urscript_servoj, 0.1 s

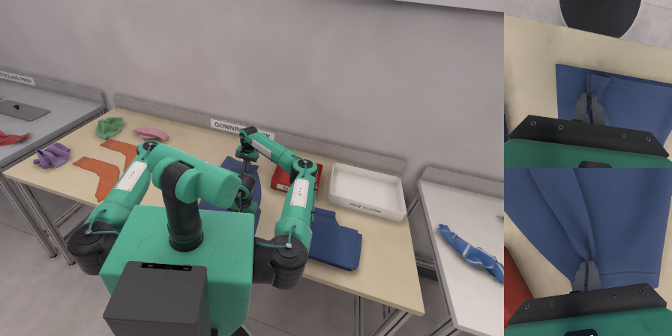R joints 89 17 -93 57 -89 86 -124, 759 -124 30, 0 1 -100, 28 96 1, 4. L joints 92 1 -96 107 -91 84 -90, 395 -123 32, 1 0 -100, 27 96 1, 7. Torso joints 530. Base. Camera -330 -134 901, 78 -1 -62, 4 -100 7
servoj([1.5535, 0.2944, -1.6220, 0.9953, -1.5549, 1.5068, -2.1563]) # right
rq_move(246) # right
servoj([1.6066, 0.0158, -1.6740, 1.8690, -1.5804, 1.4688, -1.5649]) # left
rq_move(239) # left
set_torso([0.530])
set_base([0.000, 0.000, 0.0000])

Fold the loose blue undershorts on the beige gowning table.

servoj([1.5501, 0.2962, -1.6221, 0.9941, -1.5556, 1.5040, -2.1593]) # right
rq_move(255) # right
servoj([1.5984, 0.0117, -1.6811, 1.8651, -1.5895, 1.4623, -1.5644]) # left
rq_move(237) # left
set_base([0.000, 0.000, 0.0001])
